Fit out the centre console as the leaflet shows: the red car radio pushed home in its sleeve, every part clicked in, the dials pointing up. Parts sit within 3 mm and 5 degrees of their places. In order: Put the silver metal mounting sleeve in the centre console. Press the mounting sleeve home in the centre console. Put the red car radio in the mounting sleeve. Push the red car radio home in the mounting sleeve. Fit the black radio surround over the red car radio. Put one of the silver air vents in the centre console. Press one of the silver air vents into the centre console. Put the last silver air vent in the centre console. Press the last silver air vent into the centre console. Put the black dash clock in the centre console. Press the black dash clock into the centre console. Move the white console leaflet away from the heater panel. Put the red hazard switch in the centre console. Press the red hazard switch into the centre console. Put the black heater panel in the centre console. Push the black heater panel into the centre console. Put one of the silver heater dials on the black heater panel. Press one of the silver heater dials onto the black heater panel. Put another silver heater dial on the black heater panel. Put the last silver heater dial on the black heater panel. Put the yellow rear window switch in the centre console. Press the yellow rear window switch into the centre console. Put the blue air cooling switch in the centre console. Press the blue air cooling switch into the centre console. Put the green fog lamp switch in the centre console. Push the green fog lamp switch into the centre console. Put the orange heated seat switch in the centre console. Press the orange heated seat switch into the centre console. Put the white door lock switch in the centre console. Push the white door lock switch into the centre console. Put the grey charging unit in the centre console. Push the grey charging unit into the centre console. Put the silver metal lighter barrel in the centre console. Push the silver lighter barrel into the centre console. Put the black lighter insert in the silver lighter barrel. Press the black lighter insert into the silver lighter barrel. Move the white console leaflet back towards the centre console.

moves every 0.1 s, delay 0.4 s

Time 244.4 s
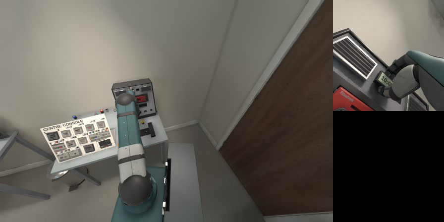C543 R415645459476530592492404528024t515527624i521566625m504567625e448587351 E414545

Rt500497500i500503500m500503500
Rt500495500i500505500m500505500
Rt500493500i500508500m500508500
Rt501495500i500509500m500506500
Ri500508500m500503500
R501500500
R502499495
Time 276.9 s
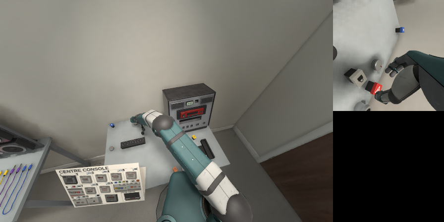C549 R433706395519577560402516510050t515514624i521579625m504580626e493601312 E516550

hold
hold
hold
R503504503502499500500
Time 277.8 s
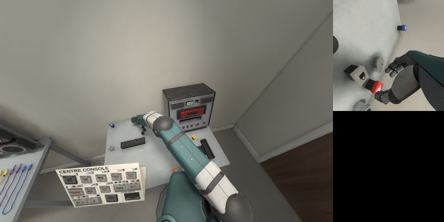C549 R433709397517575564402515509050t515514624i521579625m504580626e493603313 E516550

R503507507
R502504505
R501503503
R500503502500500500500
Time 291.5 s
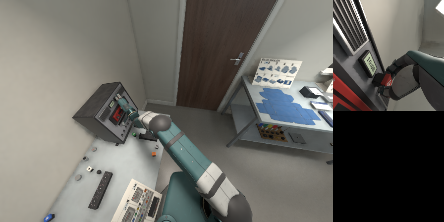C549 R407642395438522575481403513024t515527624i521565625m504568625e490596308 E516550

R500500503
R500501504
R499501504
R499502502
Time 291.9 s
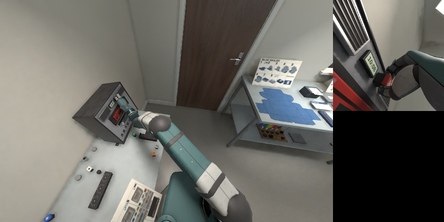C549 R406642396437522575481403513024t515527624i521565625m504568625e490597309 E516550

R500502500
R500503500500500499500
R500503500500501498500
R500502500500501497500
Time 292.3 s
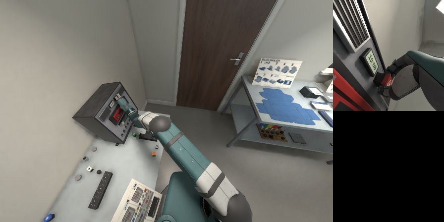C549 R406643397438522575481403513024t515527624i521565625m504568625e490598309 E516550

R499502500499501496500
R498501500499501496500
R497501500499501496500
R497501500499500496500
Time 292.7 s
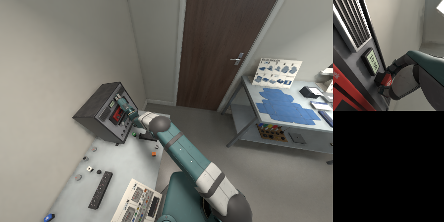C549 R406643397438523575480403513024t516527624i521566625m504568625e490598309 E516550

R497501500499500495500
R496500500499500495500
R496500500499500496500
R496500501499500496500
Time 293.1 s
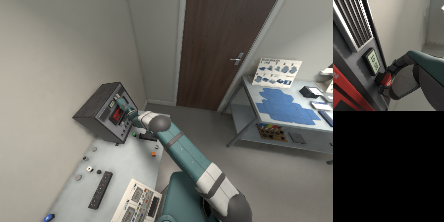C549 R405643397440526576476404513024t516528624i521566625m504568625e490596308 E516550

R497500500499500496500
R497499500499500497500
R498500500499500498500
hold
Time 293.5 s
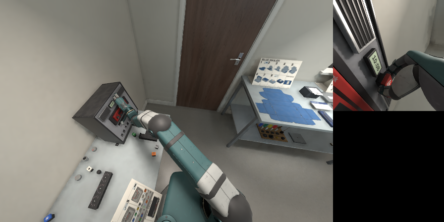C549 R404643397442530576470406515024t516528624i521566625m504568625e490593308 E516550

hold
Rt501509498i500494499m500496499
Rt500499500i500499500m500499500
Rt500498500i500502500m500502500
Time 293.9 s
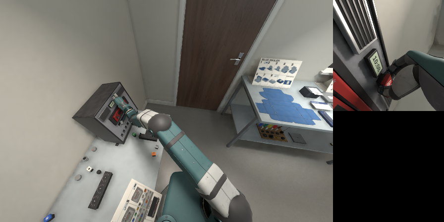C549 R403643397444533576466407516024t516527624i521565625m504568625e490592307 E516550

Rt500496500i500505500m500504500
Rt500493500i500508500m500508500
Ri501510501m500506500
Rt500496500i501511501m500503500
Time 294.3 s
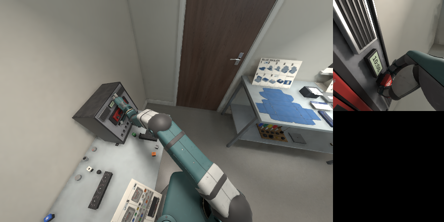C549 R404643397444533576466407516026t516525625i521565625m504568625e490592307 E516550

Ri501510501
R502498499i501510501
R509496498500501500500
R516494497
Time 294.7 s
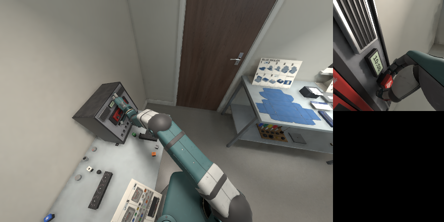C549 R404643397444534576466407516039t516519625i520570624m504575625e490592307 E516550

R520493496500502501500i500496500
R516494498i500495500
R508498500i500495500
hold
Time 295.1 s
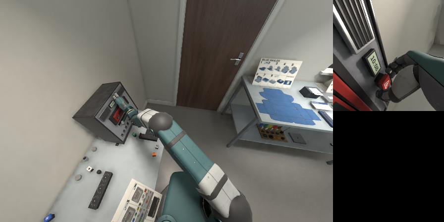C549 R407642396445534576466407516044t516518624i521580626m504575625e491590307 E516550

hold
hold
R501502500t500505500i500494500m500495500
R502503501
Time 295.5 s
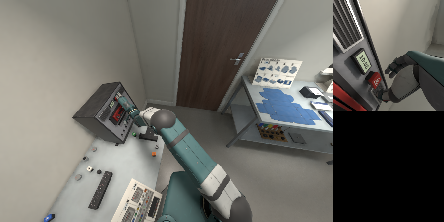C549 R411640395446533577467407517042t516518624i521576626m504575625e493585306 E516550

R502504501i500494500m500495500
R502504501t499504500i500494500m500495500
R499504501t499504500i500494500m500495500
R496503502t500504500i500494500m500495500
R493502502t500505500i500494500m500495500
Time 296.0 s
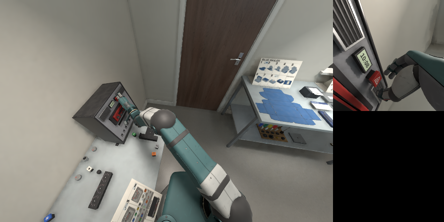C549 R412641396446533577467407517035t516521625i521571626m504571625e493586307 E516550

R493502501t500505500i500494500m500495500
R493502501t500505500i500494500m500495500
R493502501500499500500t500505500m500495500
R493502501t500505500m500495500
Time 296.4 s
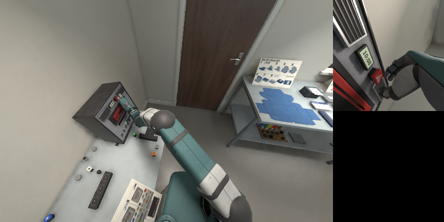C549 R411643396446533577467407517024t515526625i521564626m504566625e493587307 E516550

R494501501t500505500
R494501501t500503499i500499499m500499499
R494502502500500499500t501508497i500496498m500498499
R494504501t500502500i500502500m499500500
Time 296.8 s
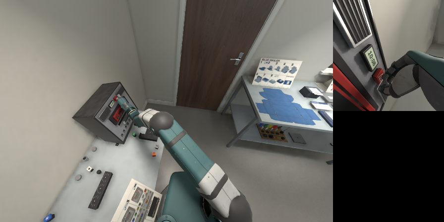C549 R408644397445533577467407517012t515531625i521557626m504560625e492590307 E516550

R494505501m500500501
R494505500i501505502
hold
Ri501505503
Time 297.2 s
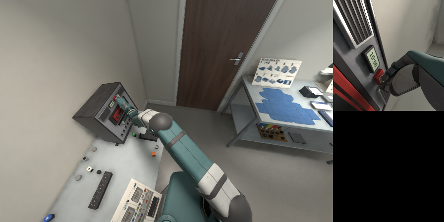C549 R406643397445533577467407516002t516537624i521553624m504556625e490591308 E516550

R493505501i501506503
R493505501
R495505501t500494500i502514502m500506500
R502503499t500483500i502527501m500515499
R510500496498501499500t500472500i503544498m500528500
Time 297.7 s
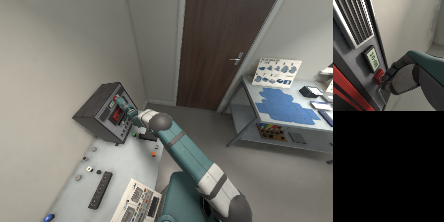C549 R406643397445533577467407516002t515537624i520553625m504556626e490592308 E516550

R517497489497500499500t500476500i502543496
R521499480495500497500i500523496m500515500
R517503469492498495500i499498501
R510508458489496493500i498488503
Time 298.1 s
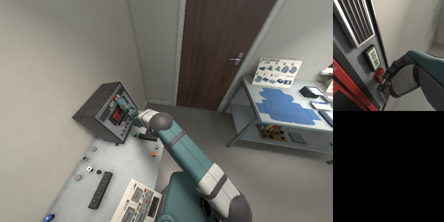C549 R408644396445534576466407517024t515527625i521566625m504566625e491591307 E516550

R506511448487495492500i499489503
R503511443487494491500
R498512440488493491500i500498500
R493514439489492491500i500499500
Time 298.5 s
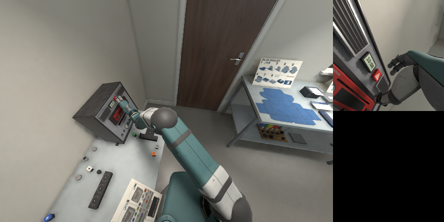C549 R415645386446543572462411525068t515508625i522595624m504586625e494580304 E516550

R489515440490491491500
R487515441490491491500
R485517441491490490500
R485519441491490489500
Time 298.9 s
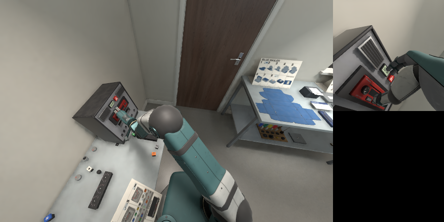C549 R415651362446561558449422535064t515507625i521587625m504586625e495566294 E516550

R484520443492490489500
R483521445492490489500
R482523446493490488500
R482526447493490487500
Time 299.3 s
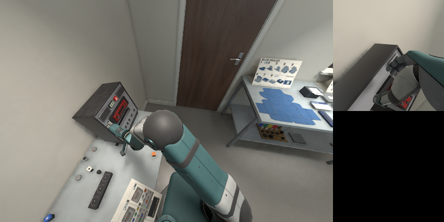C549 R410658337449575542434435536064t515508625i521587625m504586625e493560285 E516550

R481530448493490487500
R480533449493491487500
R480536450493492487500
R482537451493492487500
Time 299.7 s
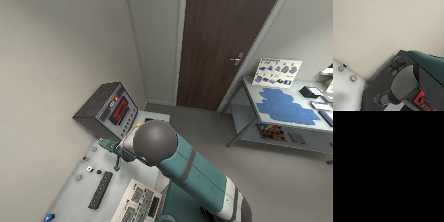C549 R404668314458587527419451532064t515508625i521587625m504586625e490559276 E516550

R485538451493493488500
R488537452494493489500
R492531458495494490500
R495524465496496492500
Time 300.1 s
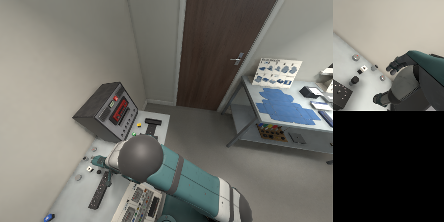C549 R397684293473595513408471525064t515508625i521587625m504586625e482564269 E516550

R497518473497497495500
R498513480498498497500
R499509487499498497500
R499507491
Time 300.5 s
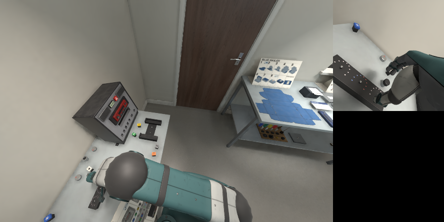C549 R393698275489599504402488518064t515508625i521587625m504586625e474574263 E516550

R500505494499499499500
R500502496
R500500498
R500500499500500500500
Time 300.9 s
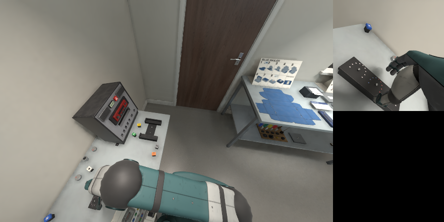C549 R392704267494600502401494515064t515508625i521587625m504586625e471578259 E516550

hold
hold
R500505501
R499510501
R499513501
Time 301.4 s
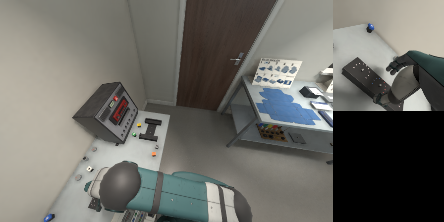C549 R392705266495600501401495515064t515508625i521587625m504586625e470579258 E516550

R499513501
R499512501
R499511501
R500509500
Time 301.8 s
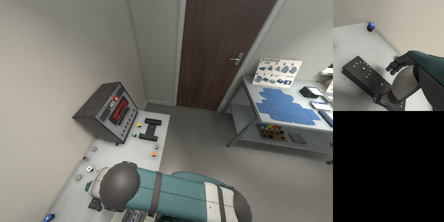C549 R392708266495600501401495515064t515508625i521587625m504586625e469581258 E516550

R501507500
R500504500
R500502500
R500502500
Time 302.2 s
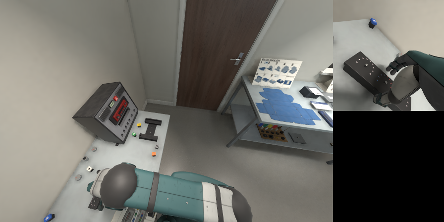C549 R391713266495600501401495515064t515508625i521587625m504586625e467585259 E516550

hold
R500501500
hold
hold
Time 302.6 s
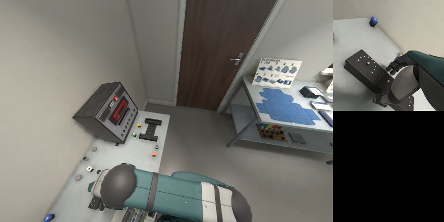C549 R391714266495600501401494515064t515508625i521587625m504586625e467587259 E516550

hold
Rt500511500i500488500m500488500
hold
Rt500511500i500489500m500489500
Rt500498500i500499500m500499500
Rt501512498i500492499m500497499
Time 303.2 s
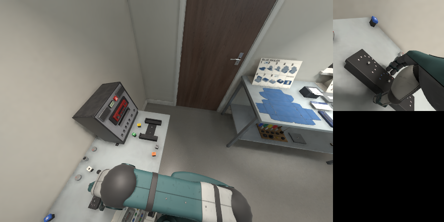C549 R391715266495600501401494515064t515508625i521587625m504586625e466587259 E516550

Rt502526494i499484496m500492497
Rt503537489i499477494m500488496
Rt502535490
R500497500t503536489i500475493m500486496
R500492500t502534490i500476494m500487497
R500485501t502531491i499479495m500488497
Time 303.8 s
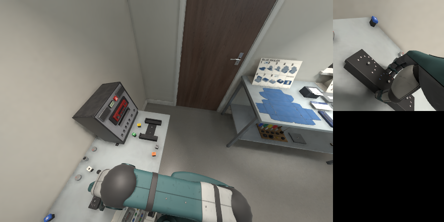C549 R391715266495600501401495515044t516517624i521576625m504576625e466587259 E516550

R501478501t502527493i499481496m500489498
R501474501t502524495i499484497m500491498
R501472500t501521496i500485497
R500478500t501519496i500487497m501492498
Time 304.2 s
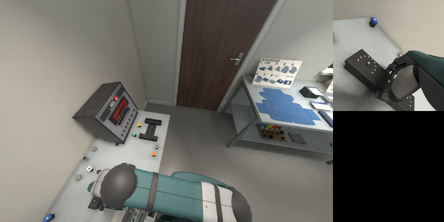C549 R391713266495600501401495515044t515517625i522575625m504576625e467586259 E516550

R500489500t501518497i500488498m501493498
Rt501518497
Rt501522496i499486498m500492498
Rt502525495i499485497m500491498
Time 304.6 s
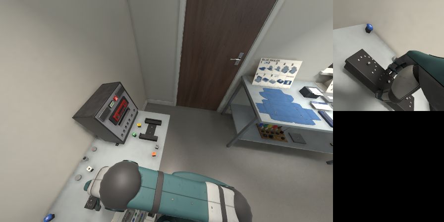C549 R392702267494600501401494515044t515516625i521575625m504575626e470578258 E516550

R502486500t502526494i500484496
R503464500i500484497
R506449499t502524495i500485497
R509446497500500501500
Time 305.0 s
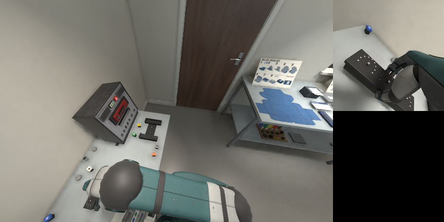C549 R392701267495600501401495515045t515516624i521575626m504575625e471576258 E516550

R512448497
R515450497
R518449497500500500500t501523496i499486497m500492498
R521449496500499501500
